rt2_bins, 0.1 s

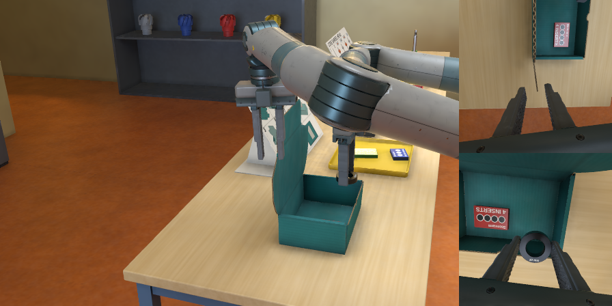R 477 -31 899, -1 -1 -100, -6 -100 1, 55. L 611 203 1046, -5 0 -100, -99 -14 5, 35. Base. Camera 282 1271 1511, 35 -86 -38, -93 -35 -5

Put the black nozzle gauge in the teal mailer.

0 129 130 115 129 129 130 161 128 128 128 128 128 128 186 128 128 128
